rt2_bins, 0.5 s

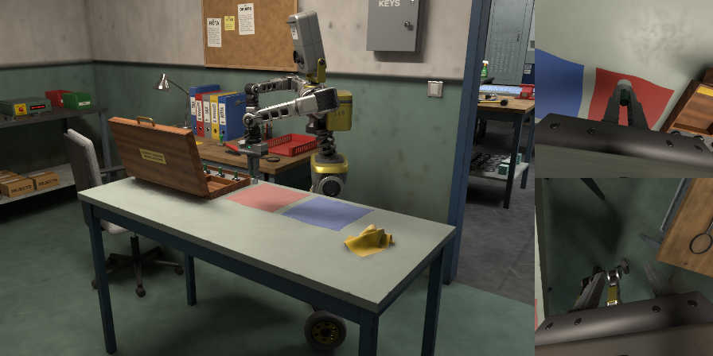R 360 -298 172, 1 1 -100, -9 -100 -1, 68. L 289 443 151, -1 0 -100, 84 -54 -1, 13. Base. Camera 125 2173 680, 6 -95 -30, -100 -6 -1

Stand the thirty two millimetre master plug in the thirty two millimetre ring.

0 128 128 128 128 128 128 97 175 87 130 129 127 101 240 128 128 128
